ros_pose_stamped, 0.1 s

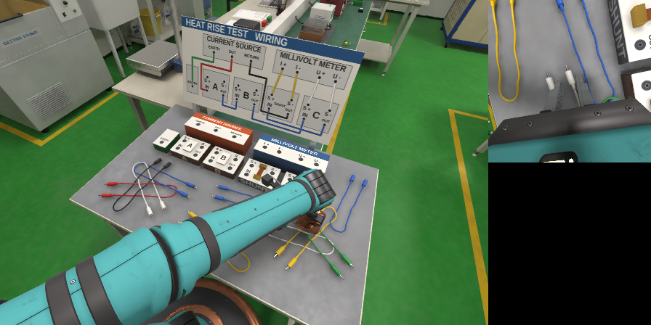R 412 -171 835, 9 41 -91, 98 -22 0, 26. Camera 67 -167 1484, 64 13 -76, 21 -98 2
pose: {position: {x: 0.4116, y: -0.1706, z: 0.8350}, orientation: {x: -0.764, y: -0.609, z: -0.167, w: 0.136}}
gripper: {position: 0.0258}

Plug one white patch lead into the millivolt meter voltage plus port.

pose: {position: {x: 0.4131, y: -0.1624, z: 0.8180}, orientation: {x: -0.764, y: -0.608, z: -0.168, w: 0.132}}
